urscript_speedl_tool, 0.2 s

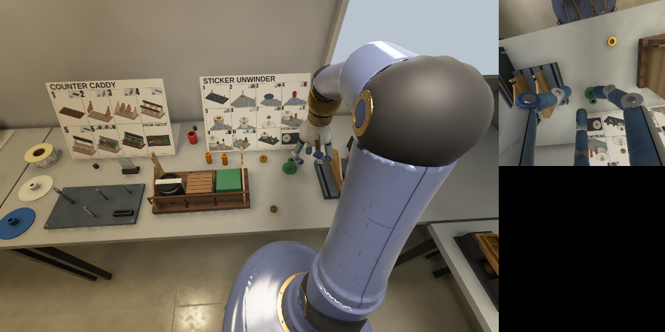R 182 537 437, 4 100 -2, -79 4 61, 37, tips 0 -27 146, 23 14 147, -23 13 146. Base. Camera 742, 0 80 60, 100 0 0

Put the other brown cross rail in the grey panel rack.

speedl(in_tool([0.188, 0.156, -0.002, -0.02, 0.00, 0.58]), a=5)
rq_move(188)
set_thumb([0.000, 0.000, 0.000])
set_index([0.000, 0.000, 0.000])
set_middle([0.000, 0.000, 0.000])
set_base([0.000, 0.000, 0.00])
